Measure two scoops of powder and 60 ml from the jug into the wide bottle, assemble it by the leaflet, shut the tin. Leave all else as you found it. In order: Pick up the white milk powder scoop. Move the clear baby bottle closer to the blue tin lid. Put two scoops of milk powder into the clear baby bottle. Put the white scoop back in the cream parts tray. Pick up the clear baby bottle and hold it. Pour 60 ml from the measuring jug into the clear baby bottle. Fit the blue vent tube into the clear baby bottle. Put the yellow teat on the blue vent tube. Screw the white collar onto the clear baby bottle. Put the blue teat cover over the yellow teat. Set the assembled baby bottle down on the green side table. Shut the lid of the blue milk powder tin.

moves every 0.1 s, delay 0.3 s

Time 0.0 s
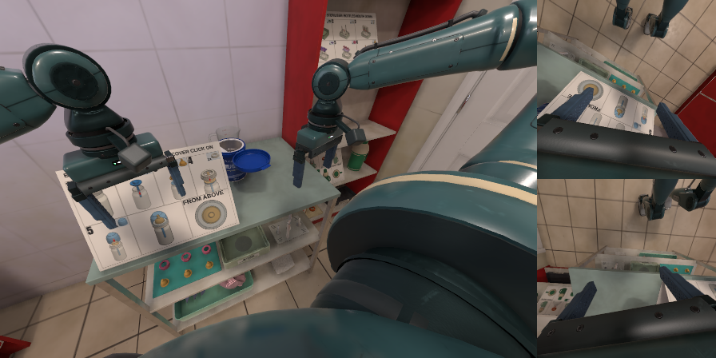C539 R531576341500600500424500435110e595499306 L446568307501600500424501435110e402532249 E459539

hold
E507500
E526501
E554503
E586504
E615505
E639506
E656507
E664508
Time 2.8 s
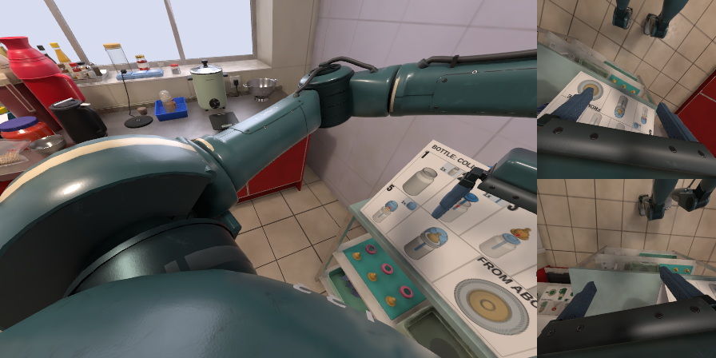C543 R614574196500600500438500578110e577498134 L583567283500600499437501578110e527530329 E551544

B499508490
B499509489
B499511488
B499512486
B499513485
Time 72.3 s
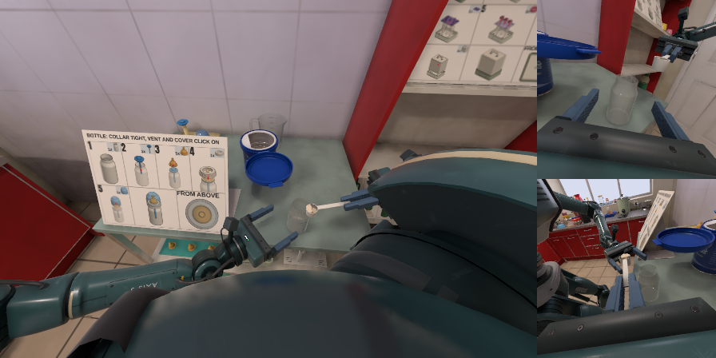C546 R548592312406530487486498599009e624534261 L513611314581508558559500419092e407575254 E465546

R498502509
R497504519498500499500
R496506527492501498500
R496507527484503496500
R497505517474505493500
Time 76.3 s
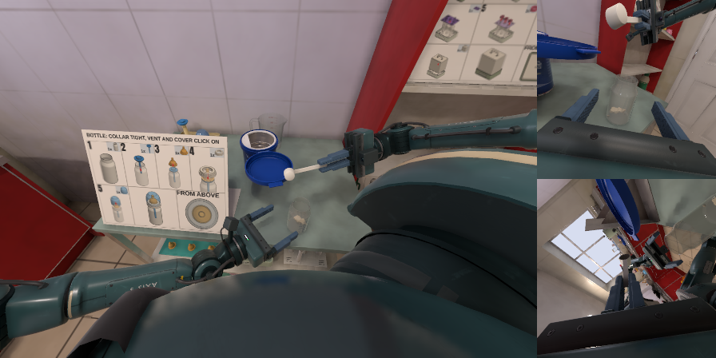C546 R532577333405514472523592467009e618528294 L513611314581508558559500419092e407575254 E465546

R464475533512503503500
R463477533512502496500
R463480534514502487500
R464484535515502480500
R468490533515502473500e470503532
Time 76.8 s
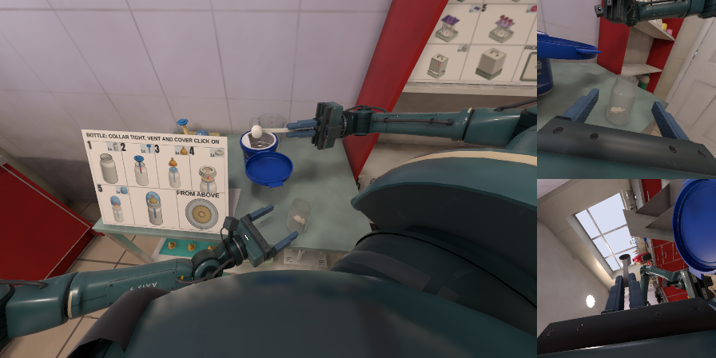C546 R513563350404497473501599487009e611540309 L513611314581508558559500419092e407575254 E465546

R473497530515502468500e464495534
R480503527514501464500e461488533
R487509524513501462500e457483529
R493513521512501461500e456479525
R498517518512501461500e455477521
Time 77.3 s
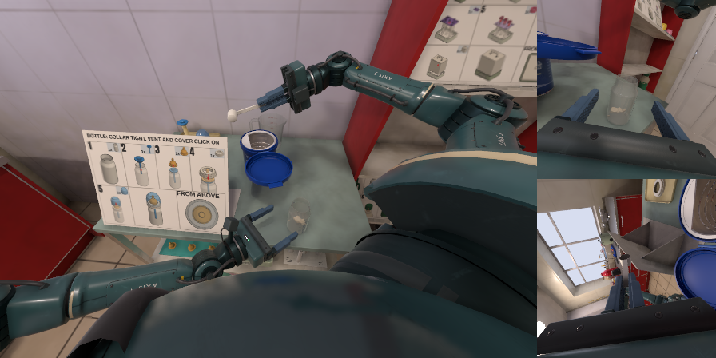C546 R495557367411541478539591514009e596544326 L513611314581508558559500419092e407575254 E465546

R503522515511501460500
R507523513510501461500
R508521510509500466500
R507516508507500473500
R505510505504500484500
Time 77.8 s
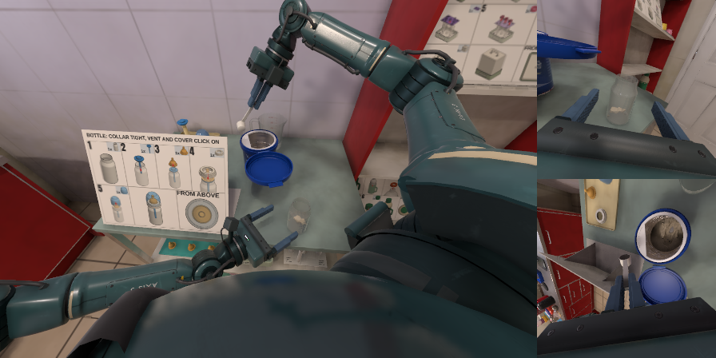C546 R492563378459591494586541530009e573533339 L513611314581508558559500419092e407575254 E465546

hold
R501501500500500499500
hold
R500501500
R501504502496501498500
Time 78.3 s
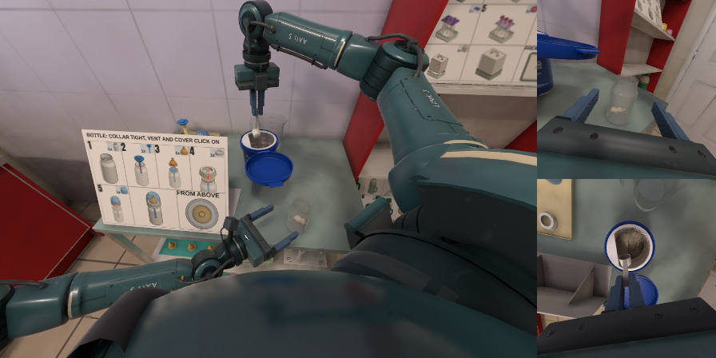C546 R495569381498600504595501532009e559529341 L513611314581508558559500419092e407575254 E466546

R502510505492502497500
R501523504492501497500
R501536502495501498500
R502543499
R501544498
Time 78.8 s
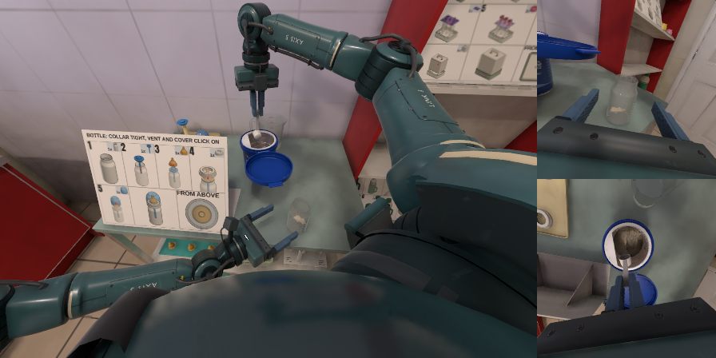C546 R495571382500600498595500531009e556529342 L513611314581508558559500419092e407575254 E465546

R501544498
R500544498
R501539498499500500500
R501532499498500499500
R500526500497500499500
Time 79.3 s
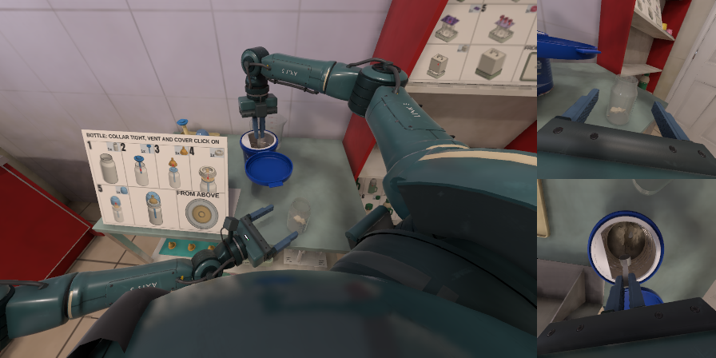C546 R496593382502600493595500530009e557538343 L513611314581508558559500419092e407575254 E465546

R499522500497500499500
R499519501497500499500
R499517504
R497511509
R496505514501500500500
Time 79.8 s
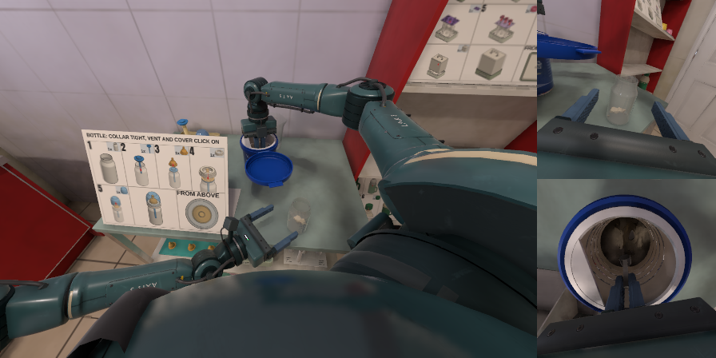C546 R496609381504599489595500530009e554545343 L513611314581508558559500419092e407575254 E465546

R495504516502500500500
R496504517502500501500
R496504517503500501500
R495505517503500501500
R495504517506500501500
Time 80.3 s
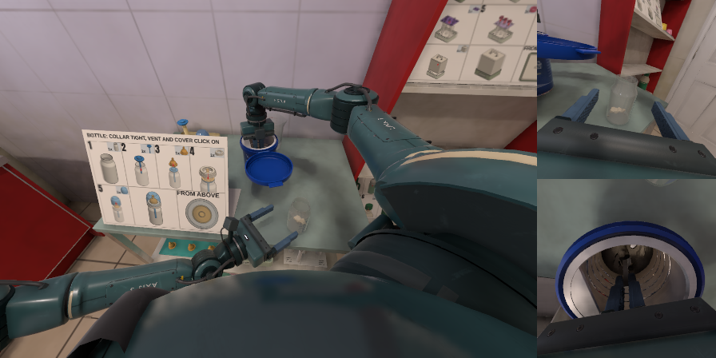C546 R494613387504599489595500530009e548547343 L513611314581508558559500419092e407575254 E465546

R496504516509500502500
R499505509513500503500
R501505500515500504500e534495500
R503505493515500505500e538494499
R504505490515500505500
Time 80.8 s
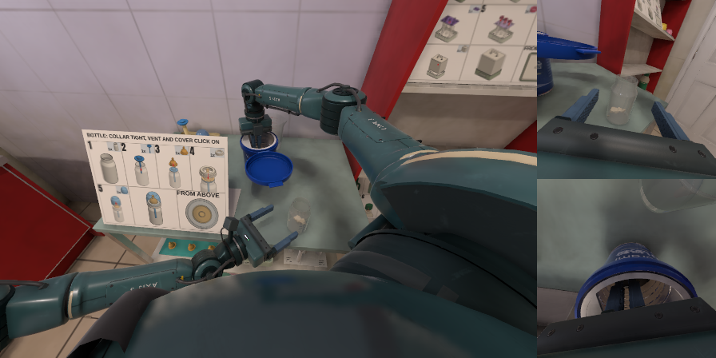C546 R491613395501600497595500530009e543548343 L513611314581508558559500419092e407575254 E466546

R504504488516500505500
R504502486516500505500
R504496486513500505500
R504489488511500504500
R503480489510500503500
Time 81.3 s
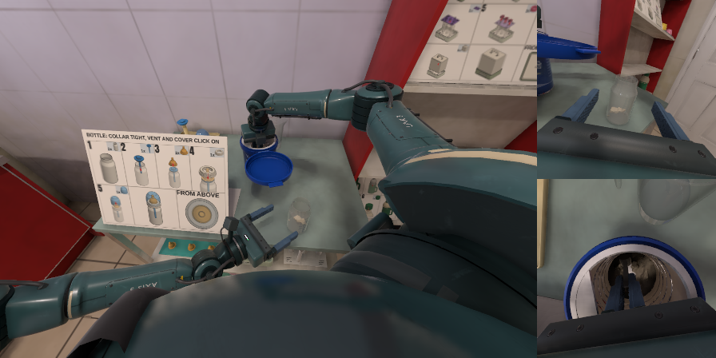C546 R493614392493596526595499530009e561545342 L513611314581508558559500419092e407575254 E465546

R503474489511501503500
R503469491511501503500
R503466492510499503500
R505460494510495504500
R507457495511492504500
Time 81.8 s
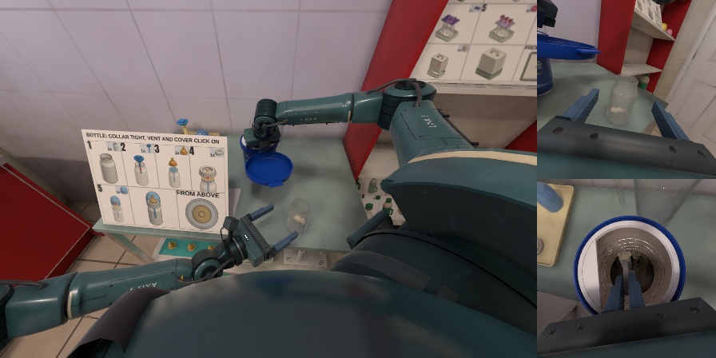C546 R494608386487588545595499530009e573543339 L513611314581508558559500419092e407575254 E465546

R509455496511489505500e530489484
R510454497511486505500
R509458498512487506500
R508462499513489507500
R507465500514490509500
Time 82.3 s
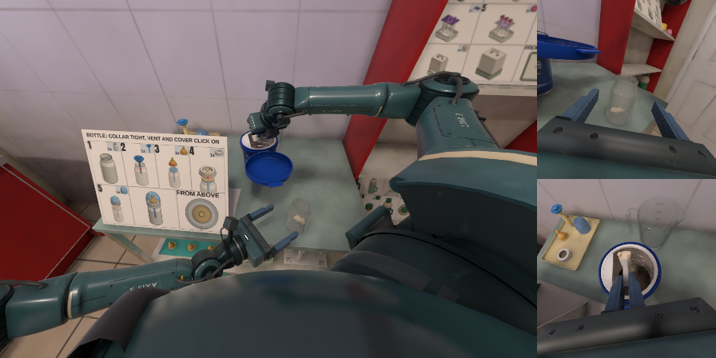C546 R497588383476576560593499537009e585539333 L513611314581508558559500419092e407575254 E465546

R508465500514490510500
R508465499514491510500
R507467499513491509500
R506471499511492508500
R506477499509494507500
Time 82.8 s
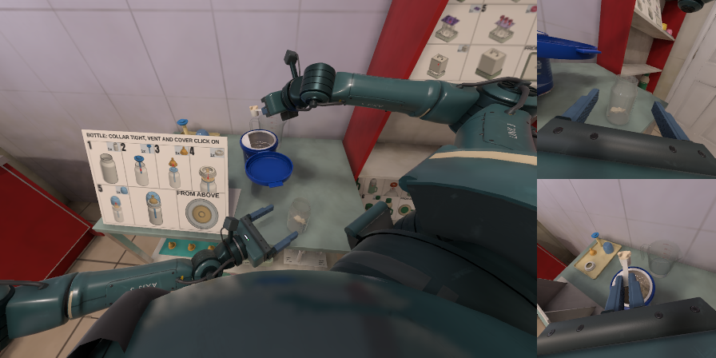C546 R502565382451554568581500558009e600539322 L513611314581508558559500419092e407575254 E465546

R504486499506496504500
hold
hold
hold
hold
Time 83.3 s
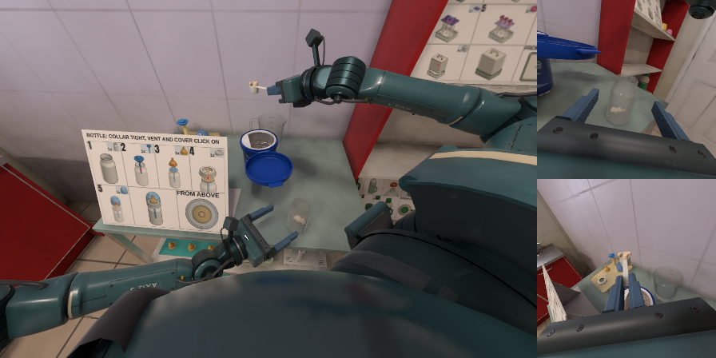C546 R505551382437534569574499568009e608541313 L513611314581508558559500419092e407575254 E465546

hold
R505506492500495500500
R511512483500490500500
R517515477500487501500
R517516475500486501500
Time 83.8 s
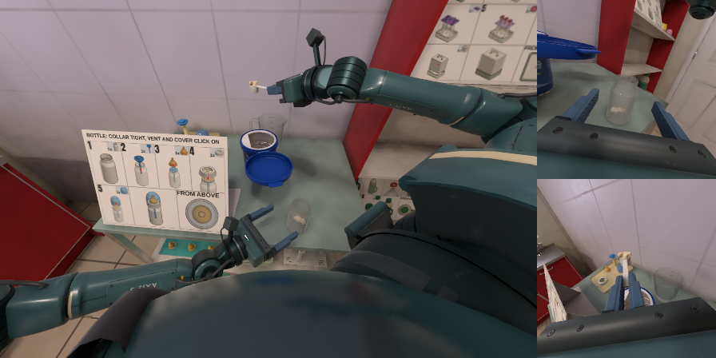C546 R505551382437534569573498568009e608541313 L513611314581508558559500419092e407575254 E465546

R517516476500486500500e515504469
R516515477500486500500e513507472
R515514478500486500500e509511476
R515514479500486500500
R517517474500483500500
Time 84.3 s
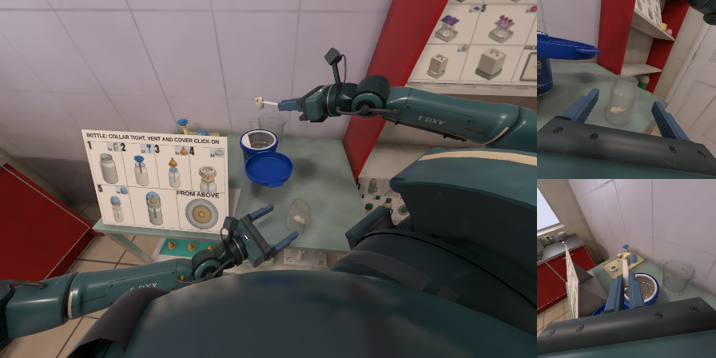C546 R512559370423534553557499583009e617543299 L513611314581508558559500419092e407575254 E465546

R521522467500479500500
R523523462501476501500
R525522462501475501500
R526523462501475501500e500516484
R526524462501477500500e499513487
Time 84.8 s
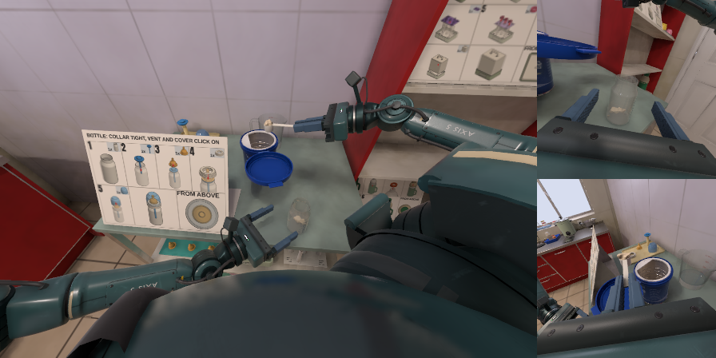C546 R522568356410534528530500595009e621552285 L513611314581508558559500419092e407575254 E465546

R527525462500478500500e500508488
R527524463500479499500e500504491
R528525463500480499500e501502490
R528525464501482499500e501501489
R525522468500485500500
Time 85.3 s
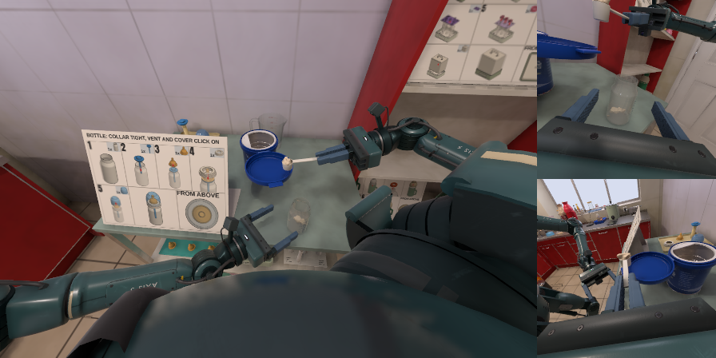C546 R534579338405531493492499600009e622560275 L513611314581508558559500419092e407575254 E465546

R520517475500489500500
R513511485500493499500
R506505494
hold
hold
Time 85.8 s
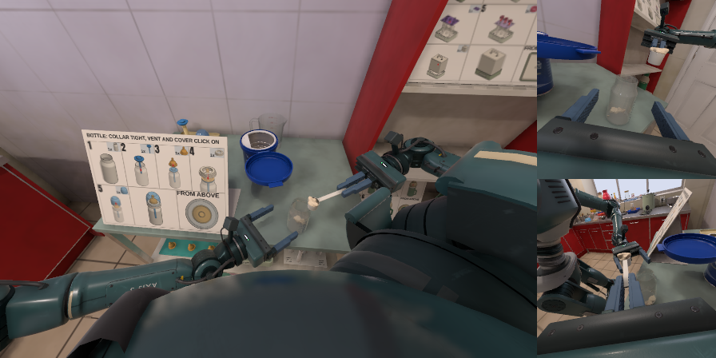C546 R549591319412530463461498592009e622561270 L513611314581508558559500419092e407575254 E465546

hold
hold
R496502508
R491504517
R488506525497500498500
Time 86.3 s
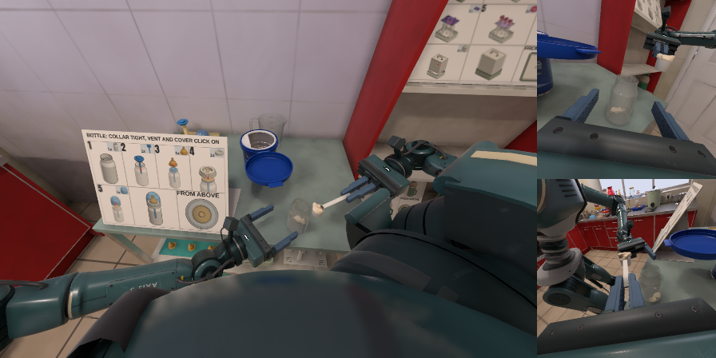C546 R550592317413531460458499591009e622561269 L513611314581508558559500419092e407575254 E465546

R487506528493502495500e495495535
R491505520484504490500e496491529
R496504508474506484500e498485521
R499503500468507481500e499483516
R500501498467508481500
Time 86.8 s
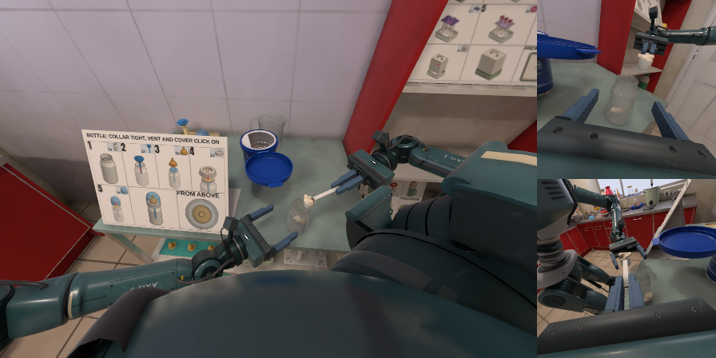C546 R546594327414531459458505591009e621559281 L513611314581508558559500419092e407575254 E465546

R500502498467508481500
R500501498468508481500
R499500499468509481500e497492511
R498499500468510480500
R498499500468511480500
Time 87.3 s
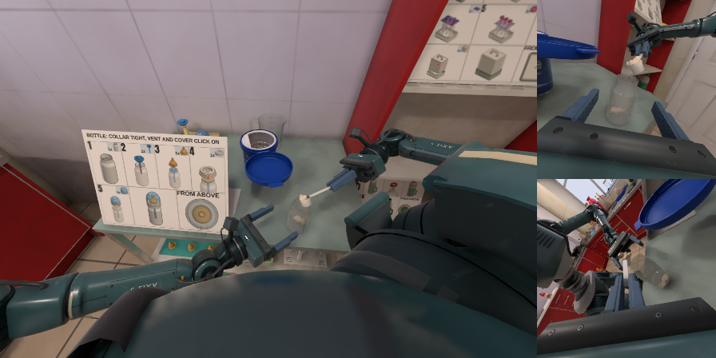C546 R545595328419534452481562576009e620551291 L513611314581508558559500419092e407575254 E465546

R498499500468511480500
R498498500469512481500
R498498501469513481500e499498502
R498498501469514481500
R498497501468514482500
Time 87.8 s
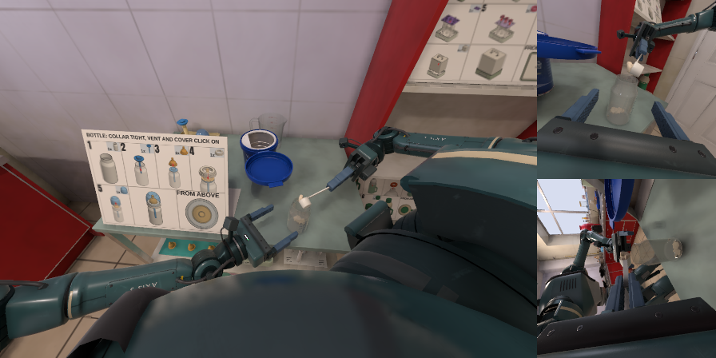C546 R544595328423534446521594528009e618546296 L513611314581508558559500419092e407575254 E465546

R498498501468515482500
R497498502469515483500
R498499502468516483500e501499497
R498500502469516484500
R498500502474514487500
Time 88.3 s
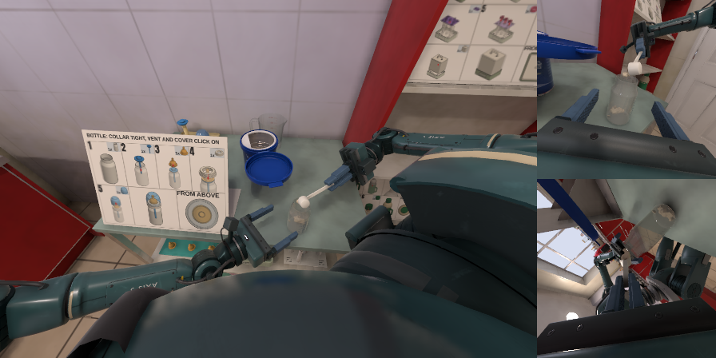C546 R543594328420531448552579467009e618544297 L513611314581508558559500419092e407575254 E465546

R499500501480510490500
R500500501488506494500
R500500500
hold
hold
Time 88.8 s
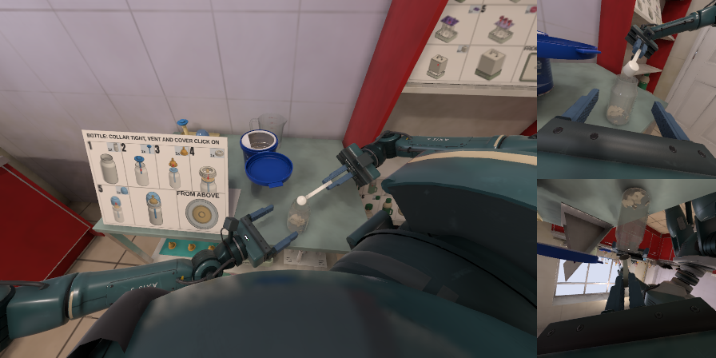C546 R542594329416528455553536423009e619543295 L513611314581508558559500419092e407575254 E465546

hold
hold
R500495499510495503500 L493491503500499501460
R501489498520489507500 L485480508501498502460
R501484497528484510500 L479469513503497503460e485473501
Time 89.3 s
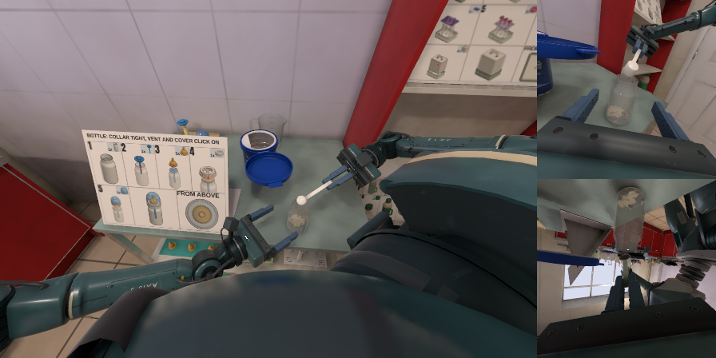C546 R542594329415528455552532421009e619543295 L513611314581508558559500419092e407575254 E465546

R501482497533482513500e502507494 L478464516503495503460e485465504
R498482498536481514500 L479460518504494504461e488459506
R496483499536482514500 L481458519504493505500e493454508
R491486502535483514500 L482458519505493505500e495449507
R487488504534484515500 L483459518505493505500
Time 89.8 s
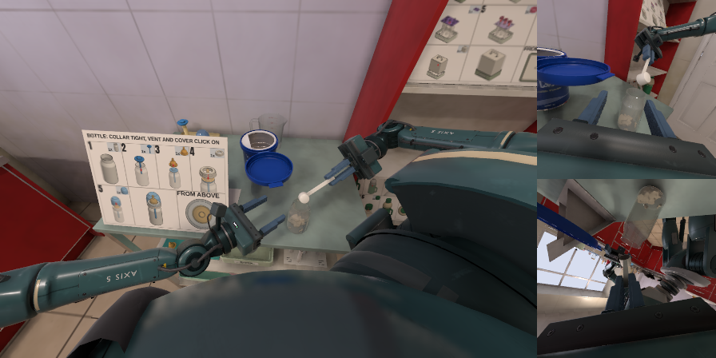C546 R542588328421535450559564451009e620544293 L505600319578509562562505422060e401565254 E465546

R485489505533483514500 L486465516504495504500
R485490505533483513500 L489473513502496503500
R485491505533482513500 L493485507501498502500
R486491506533481512500
R486492506532481511500e495504510
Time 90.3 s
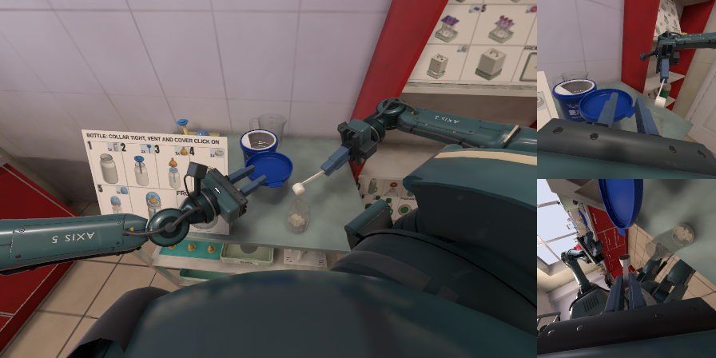C546 R537581330426546451542588520009e619546294 L496578328569510572570516430030e398541257 E465546

R485492507532480510500 L500500500
R484492506533479508500
R484492506533478506500
R483492507532477505500
R482492508531476503500
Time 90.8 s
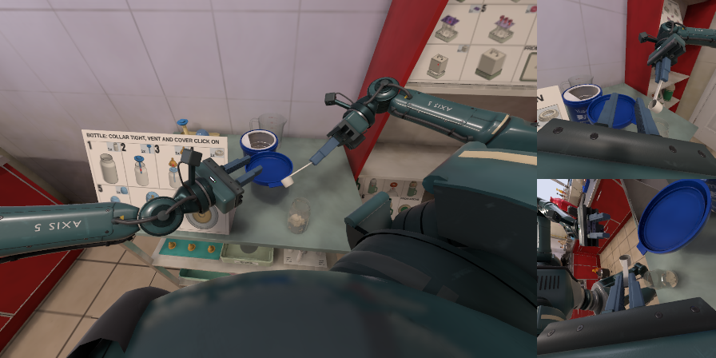C546 R529576333431559457506564577009e616547300 L494574330568511573571518432030e398536257 E465546

R481492508531476500500
R480490508530476497500
R478488509530475494500
R476487510529476491500
R477488508524480489500
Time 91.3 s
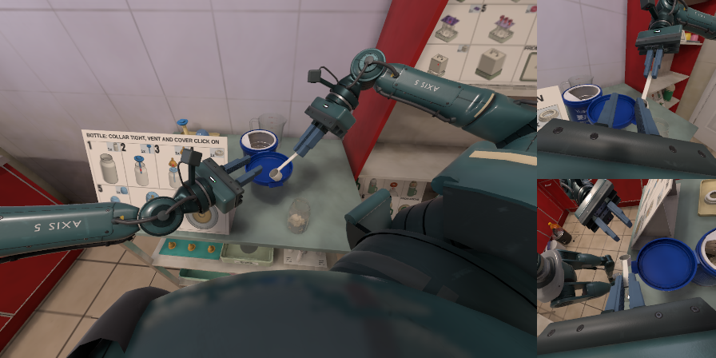C546 R520572337443576469464511593009e611542310 L494574330567511573571518432030e398536257 E465546

R480489506518486489500e473478523
R489493504510493494500e483484512
hold
R501500500500500500500
R500500499
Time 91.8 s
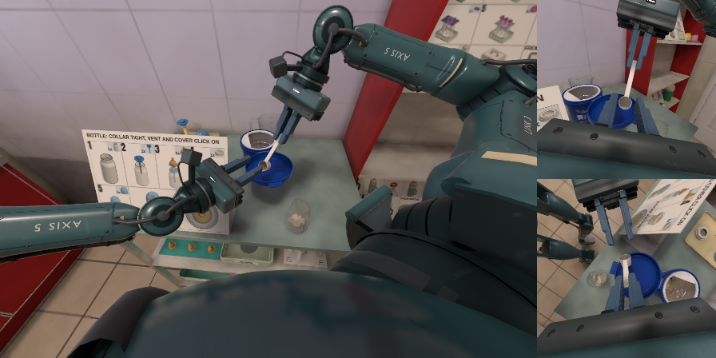C546 R509566342466593490429482569009e597532324 L494574330567511573571518432030e399536257 E465546

hold
L500500501500500500493
L505500508501499500500
L510500514
L514500518
